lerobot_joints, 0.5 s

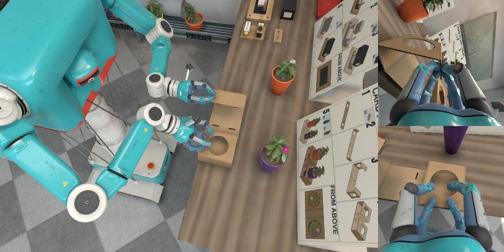R joints 59 38 -66 111 18 -78 -148, 542 -101 79, 76 10 -64, -35 -76 -54, 38, tips 0 -25 123, 24 0 123, 0 26 123, -24 0 123. L joints 38 18 -63 103 -48 -77 -75, 530 54 111, 100 -1 0, 0 41 91, 0, tips 0 6 122, 8 0 123, 0 -7 122, -7 0 122. Torso joints 430. Base. Camera 647 -459 883, -19 43 -88, 96 26 -8
{"right_j1.pos": 58.9, "right_j2.pos": 37.6, "right_j3.pos": -66.5, "right_j4.pos": 110.7, "right_j5.pos": 18.2, "right_j6.pos": -78.4, "right_j7.pos": -148.2, "right_grip.pos": 30, "right_thumb_x.pos": 0.0, "right_thumb_y.pos": -25.2, "right_thumb_z.pos": 122.9, "right_index_x.pos": 24.4, "right_index_y.pos": 0.0, "right_index_z.pos": 122.9, "right_middle_x.pos": 0.0, "right_middle_y.pos": 26.0, "right_middle_z.pos": 123.4, "right_ring_x.pos": -23.8, "right_ring_y.pos": 0.0, "right_ring_z.pos": 122.6, "left_j1.pos": 37.6, "left_j2.pos": 18.1, "left_j3.pos": -63.3, "left_j4.pos": 102.9, "left_j5.pos": -47.8, "left_j6.pos": -76.7, "left_j7.pos": -74.8, "left_grip.pos": 0, "left_thumb_x.pos": 0.0, "left_thumb_y.pos": 6.1, "left_thumb_z.pos": 122.0, "left_index_x.pos": 7.7, "left_index_y.pos": 0.0, "left_index_z.pos": 122.7, "left_middle_x.pos": 0.0, "left_middle_y.pos": -7.3, "left_middle_z.pos": 122.4, "left_ring_x.pos": -7.4, "left_ring_y.pos": 0.0, "left_ring_z.pos": 122.0, "t1.pos": 430.2, "forward.pos": 0.0, "left.pos": 0.0, "turn_left.pos": 0.0}

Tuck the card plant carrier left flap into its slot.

{"right_j1.pos": 58.5, "right_j2.pos": 37.4, "right_j3.pos": -66.8, "right_j4.pos": 110.2, "right_j5.pos": 18.0, "right_j6.pos": -77.9, "right_j7.pos": -148.1, "right_grip.pos": 33, "right_thumb_x.pos": 0.0, "right_thumb_y.pos": -25.3, "right_thumb_z.pos": 122.9, "right_index_x.pos": 24.5, "right_index_y.pos": 0.0, "right_index_z.pos": 122.9, "right_middle_x.pos": 0.0, "right_middle_y.pos": 28.9, "right_middle_z.pos": 124.3, "right_ring_x.pos": -32.8, "right_ring_y.pos": 0.0, "right_ring_z.pos": 125.6, "left_j1.pos": 41.8, "left_j2.pos": 14.7, "left_j3.pos": -69.2, "left_j4.pos": 96.1, "left_j5.pos": -47.6, "left_j6.pos": -80.1, "left_j7.pos": -90.1, "left_grip.pos": 0, "left_thumb_x.pos": 0.0, "left_thumb_y.pos": -22.8, "left_thumb_z.pos": 96.2, "left_index_x.pos": -31.1, "left_index_y.pos": 0.0, "left_index_z.pos": 79.8, "left_middle_x.pos": 0.0, "left_middle_y.pos": 31.5, "left_middle_z.pos": 80.5, "left_ring_x.pos": 30.4, "left_ring_y.pos": 0.0, "left_ring_z.pos": 81.1, "t1.pos": 429.9, "forward.pos": 0.0, "left.pos": 0.0, "turn_left.pos": 0.0}
